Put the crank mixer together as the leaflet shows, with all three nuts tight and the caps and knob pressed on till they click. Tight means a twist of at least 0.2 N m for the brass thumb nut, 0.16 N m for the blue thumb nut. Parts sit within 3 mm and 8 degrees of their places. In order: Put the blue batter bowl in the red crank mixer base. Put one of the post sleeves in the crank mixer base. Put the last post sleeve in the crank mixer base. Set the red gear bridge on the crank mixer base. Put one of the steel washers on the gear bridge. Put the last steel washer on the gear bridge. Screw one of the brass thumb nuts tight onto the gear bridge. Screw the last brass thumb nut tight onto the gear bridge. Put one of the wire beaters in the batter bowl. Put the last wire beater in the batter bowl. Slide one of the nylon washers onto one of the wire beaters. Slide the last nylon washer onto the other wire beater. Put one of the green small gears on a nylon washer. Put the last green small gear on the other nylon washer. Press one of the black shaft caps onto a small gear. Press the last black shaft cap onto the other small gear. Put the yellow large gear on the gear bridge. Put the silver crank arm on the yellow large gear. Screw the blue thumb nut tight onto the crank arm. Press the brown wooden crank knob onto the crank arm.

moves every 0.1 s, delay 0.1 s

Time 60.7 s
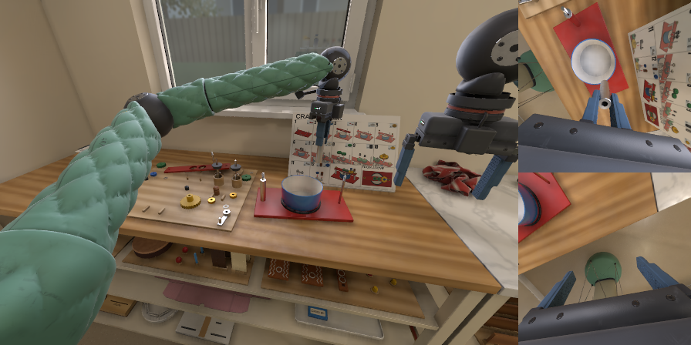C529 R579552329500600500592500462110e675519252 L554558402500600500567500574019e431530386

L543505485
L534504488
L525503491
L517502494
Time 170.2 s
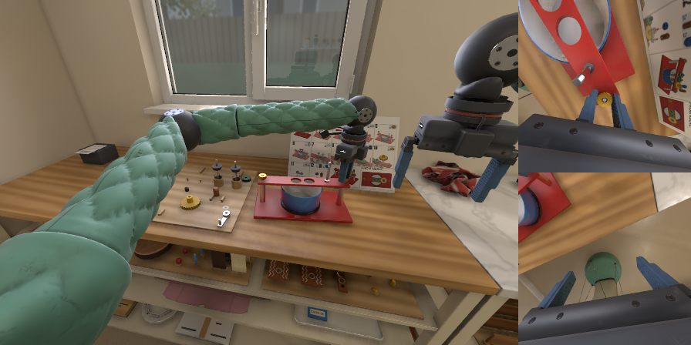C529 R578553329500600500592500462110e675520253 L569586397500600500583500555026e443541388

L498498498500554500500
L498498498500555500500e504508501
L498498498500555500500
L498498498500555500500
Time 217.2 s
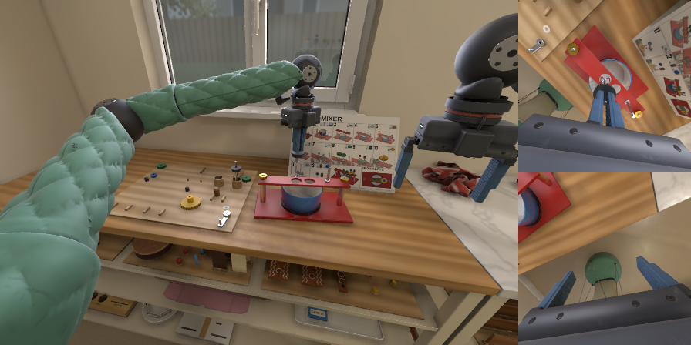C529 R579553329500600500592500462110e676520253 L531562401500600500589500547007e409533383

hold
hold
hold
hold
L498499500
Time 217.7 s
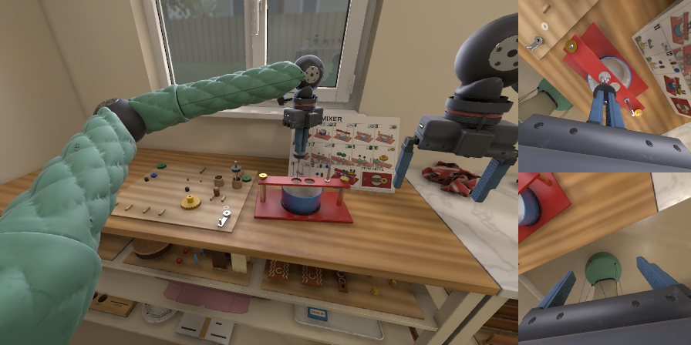C529 R579553329500600500592500462110e676520253 L531562400500600500588500547007e409533383

hold
hold
hold
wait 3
L499507499
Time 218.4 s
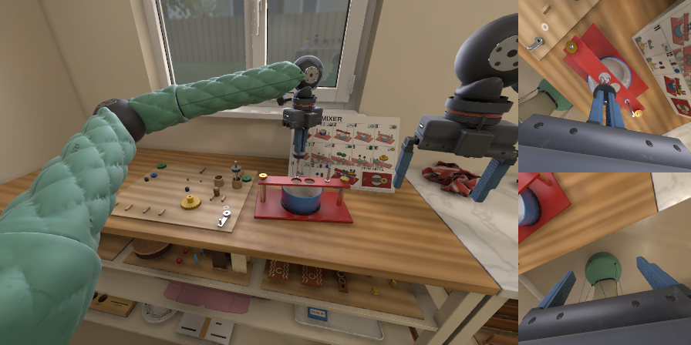C529 R579553329500600500592500462110e676520253 L531562401500600500588500547007e409533383

L499516499
L499522499
L499521499
L499521499e501510502
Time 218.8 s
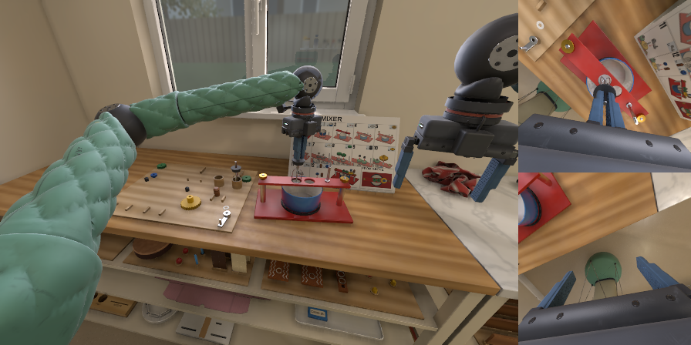C529 R579553329500600500592500462110e676520253 L531570401500600500589500547007e408537383

L499521499
L499520499
L499519499
L499516499
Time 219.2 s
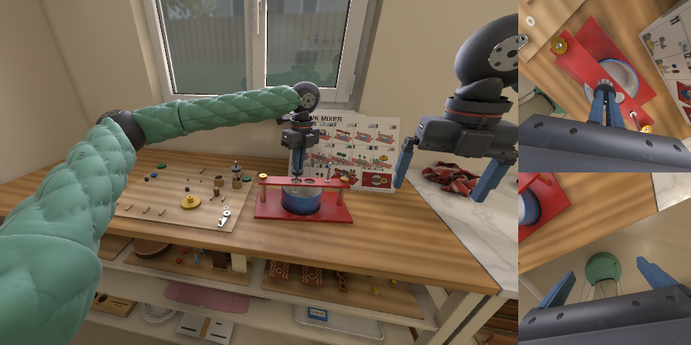C529 R579553329500600500592500462110e676520253 L531580401500600500588500547007e407541383

L499513499
L500506499
L500501499
hold
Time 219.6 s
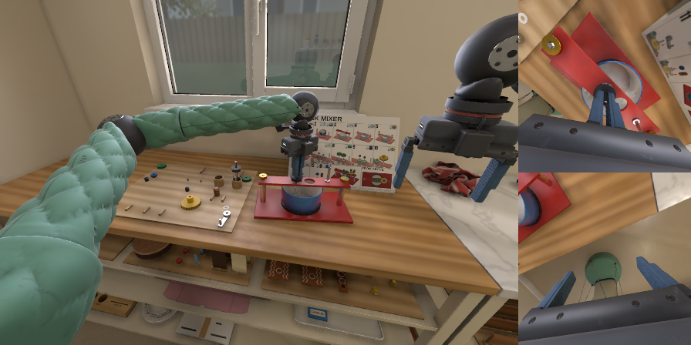C529 R579553329500600500592500462110e676520253 L531583400500600500588500547007e406543384

hold
L499500499
L499502500
L499503500
L499504499
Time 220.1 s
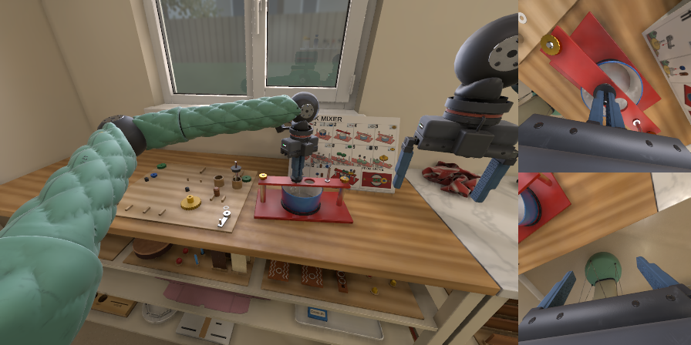C529 R579553329500600500592500462110e676520253 L531585401500600500589500547007e406544384

L499505499
L499505499
hold
L499500499
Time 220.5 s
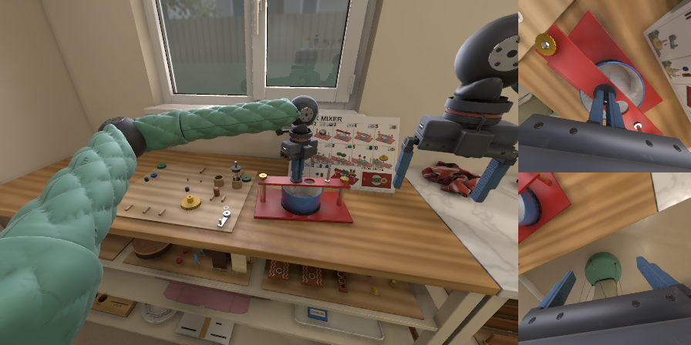C529 R579553329500600500592500462110e676520253 L531587401500600500588500547007e406545384

hold
hold
L499499499500500500515
L499499499500500500511
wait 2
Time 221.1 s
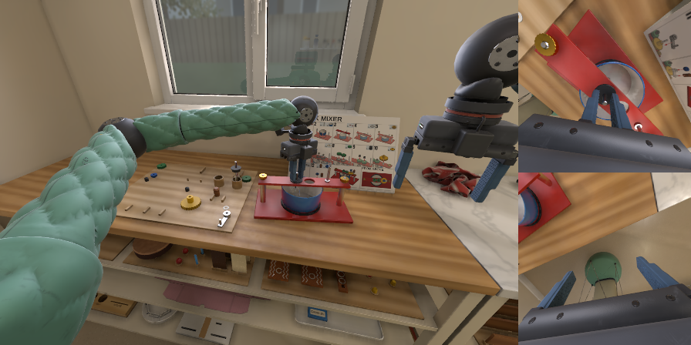C529 R579553329500600500592500462110e676520253 L531587401500600499588500547022e406545384

hold
hold
hold
L500499499
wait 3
L499489499501500500505
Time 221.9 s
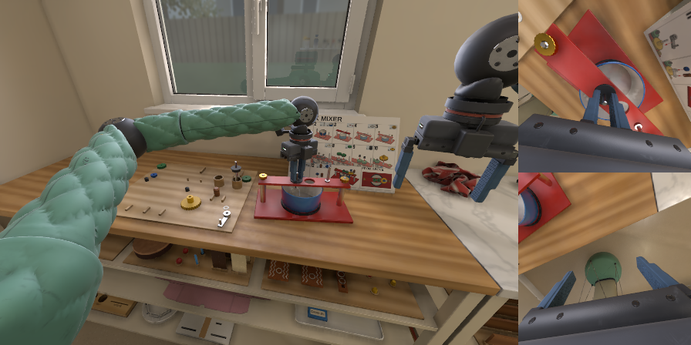C529 R579553329500600500592500462110e676520253 L531587401500600499588500547018e406545384

L498479500e504491500
L493475502500499500500
L485478507500498500500
L473484514500495500505
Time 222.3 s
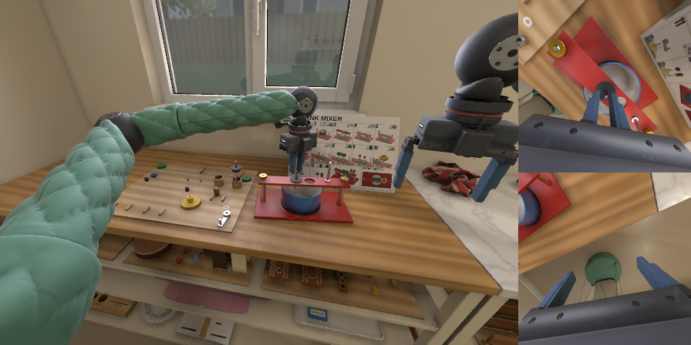C529 R579553329500600500592500462110e676520253 L528579402500600500588500548018e404541383

L462490520500493500505
L453495524500492500497e468503489
L449497525500491500500e466503487
L447499527500490500500e466505486
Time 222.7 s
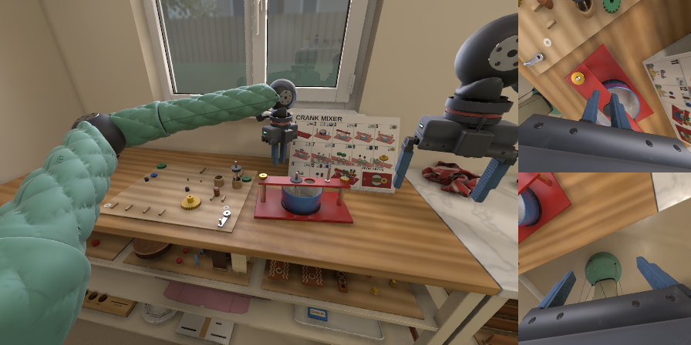C529 R579553329500600500592500462110e676520253 L510577412500600500582500557020e390541378

L448502527500490500500e468508486
L448503527500490500500
L450505525500491500500
L457506522500492501500
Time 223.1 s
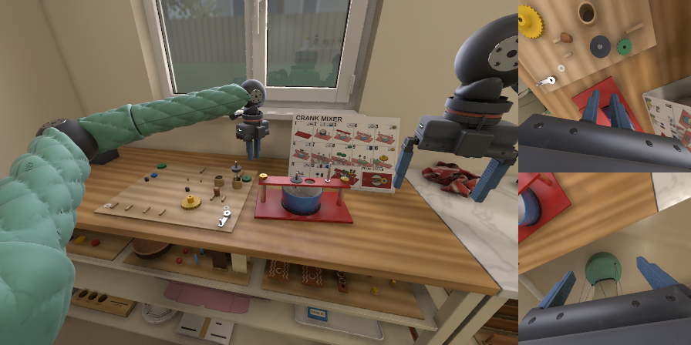C529 R579553329500600500592500462110e676520253 L490578423501600500573500568020e376544371

L463507519500493501500
L474505513501495500500e490503494
L483504508501497500500
L492500504
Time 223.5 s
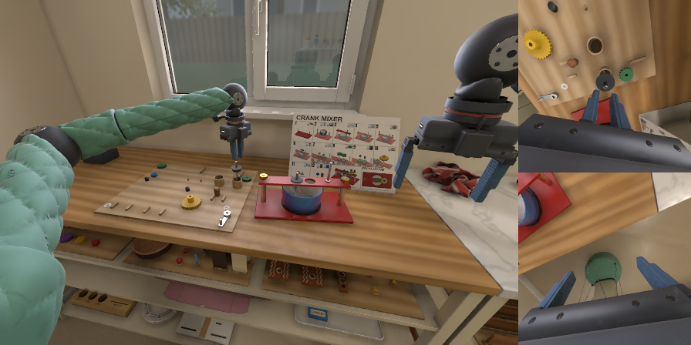C529 R579553329500600500592500462110e676520253 L478581430501600500568500573020e370546367

L498499501
hold
hold
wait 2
L501498498
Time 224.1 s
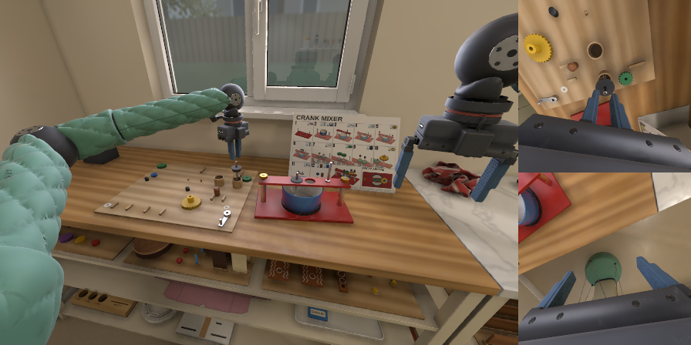C529 R579553329500600500592500462110e676520253 L477581430500600500568500574020e369546367

hold
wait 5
L501505499
L502512500
L501516500
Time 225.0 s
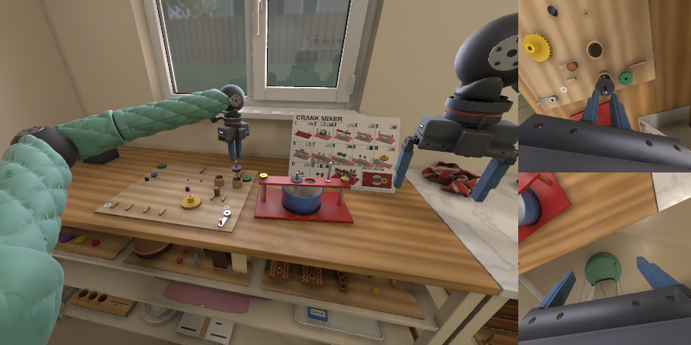C529 R579553329500600500592500462110e676520253 L477584431500600500568500574020e369547367

L500514499
L500512498
L501508498
hold
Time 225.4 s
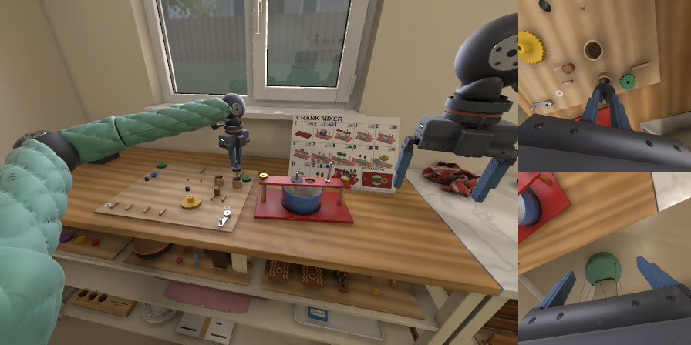C529 R579553329500600500592500462110e676520253 L477590431500600500568500574020e369549367

hold
hold
L500498499500499500480
hold
hold
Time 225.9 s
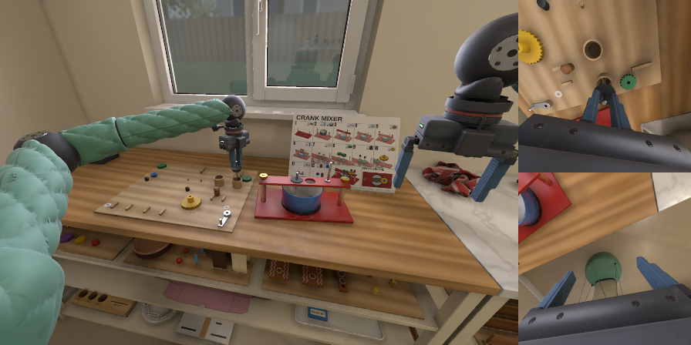C529 R579553329500600500592500462110e676520253 L477590431500600500567500574020e369550367

hold
hold
hold
L501495498
L501488499
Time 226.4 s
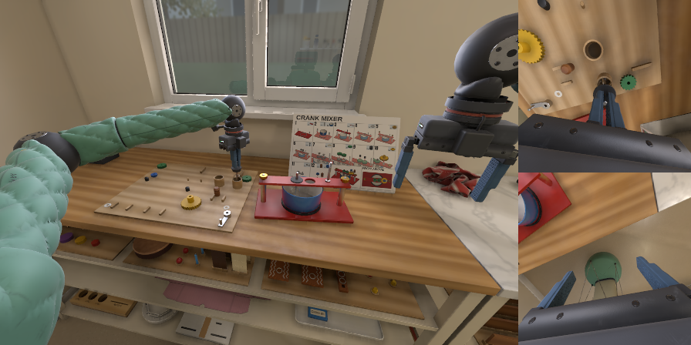C529 R579553329500600500592500462110e676520253 L477590431500600500567500574007e369550367

L501480499
L501474499e509490505
L500473498
L500477498
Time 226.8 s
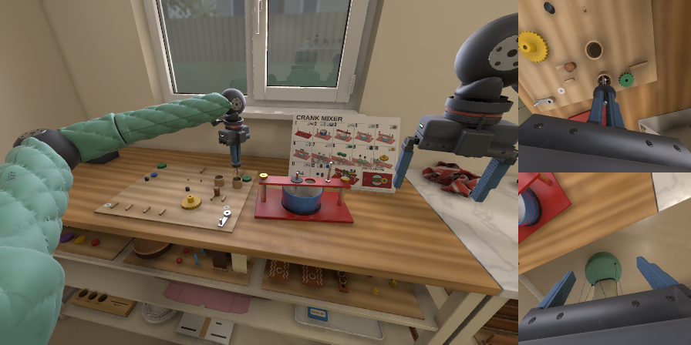C529 R579553329500600500592500462110e676520253 L478583431500600500567500574007e370546367

L500485499
hold
hold
hold
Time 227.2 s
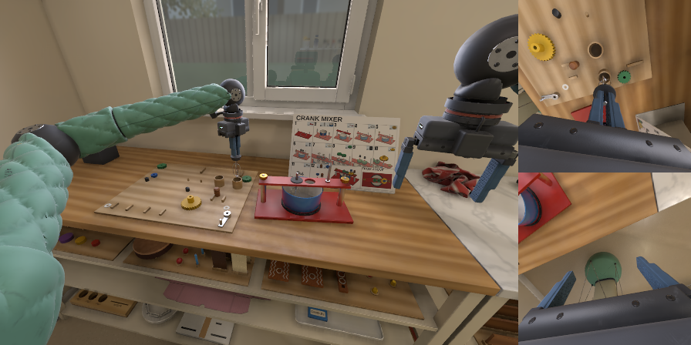C529 R579553329500600500592500462110e676520253 L477578431500600500567500574007e370545367

hold
L509495494
L519491490
L529486486
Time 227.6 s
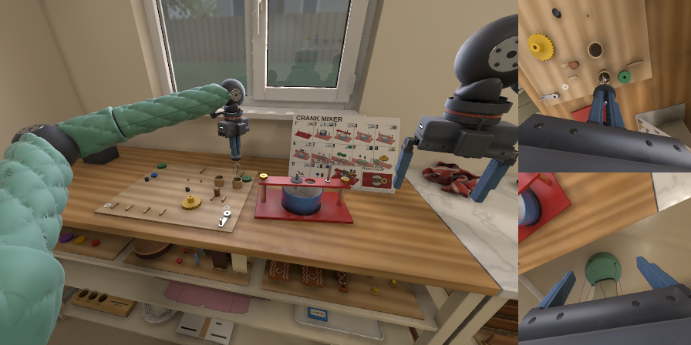C529 R579553329500600500592500462110e677520253 L480577430500600500567500574007e372545369

L536482483e526490514
L541477480e532487516
L545474478e536486517
L547473476e540488518
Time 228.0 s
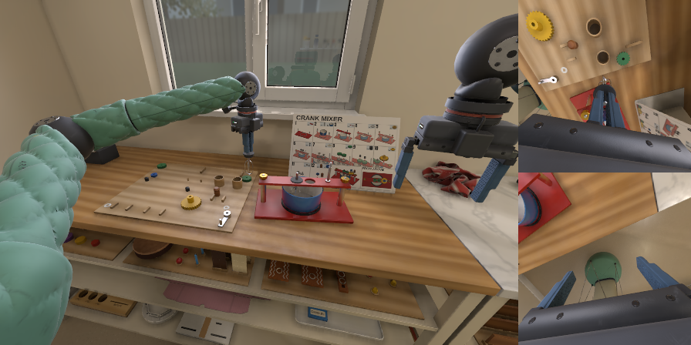C529 R579553329500600500592500462110e676520253 L494570423500600500567500574007e383539374

L548473476e542486517
L548475476e544486516
L549477476e543486514
L549479476e545487513
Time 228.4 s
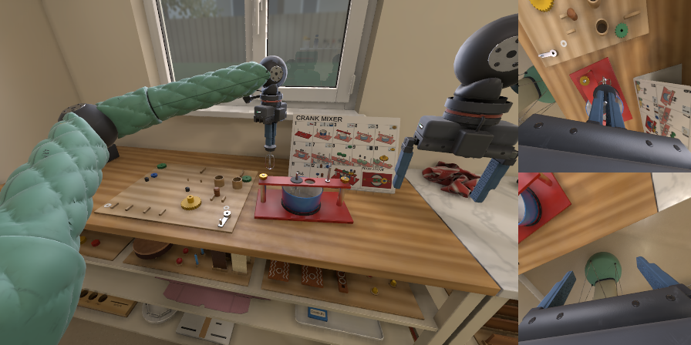C529 R579553329500600500592500462110e676520253 L514560413500600500567500574007e398533379

L549482476e546488512
L546489477e545493511
L542496479e542497510
L534507483e532502508
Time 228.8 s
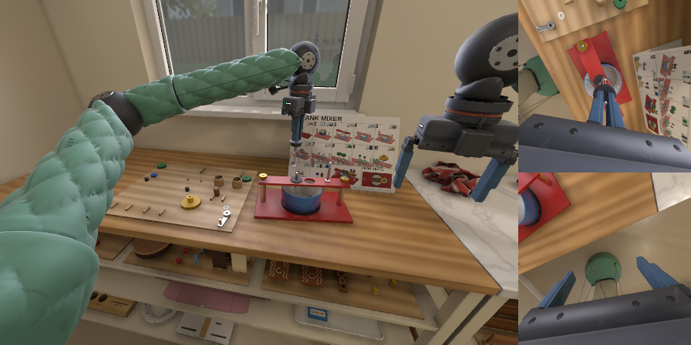C529 R579553329500600500592500462110e676520253 L533554404500600500567500574007e414528383

L523515488
L512519493
L504516497
L500509499
